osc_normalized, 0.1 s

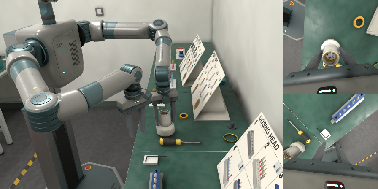R 562 -206 168, 0 0 -100, -55 -84 0, 44. L 599 49 69, 0 0 -100, 80 60 0, 74. Base. Camera 963 -1026 780, -37 82 -44, 93 37 -9

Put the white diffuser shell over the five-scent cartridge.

[0.000, 0.000, 0.000, 0.000, 0.000, 0.000, 0.31, 0.000, 0.000, 0.000, 0.000, 0.000, 0.000, -0.16, 0.000, 0.000, 0.000]
